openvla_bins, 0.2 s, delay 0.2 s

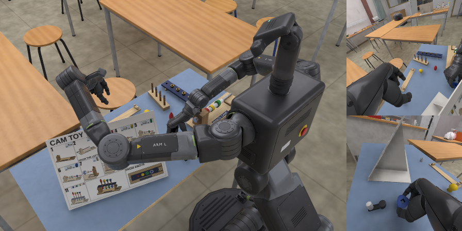R 12 117 1429, 1 94 34, -100 2 -2, 21, tips 15 21 124, 15 70 125, 7 44 69, -10 40 62, -21 40 56. L -263 -74 1230, 35 65 68, 3 71 -70, 23, tips 15 -21 124, 15 -73 125, 6 -43 74, -10 -40 66, -22 -39 60. Base. Camera 1878, 0 -70 -72

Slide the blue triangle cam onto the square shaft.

128 127 127 128 128 128 15 128 128 128 128 128 128 128 128 126 128 129 126 128 129 126 128 128 128 128 128 128 61 128 128 128 128 128 128 128 128 128 128 128 128 128 128 128 128 128 128
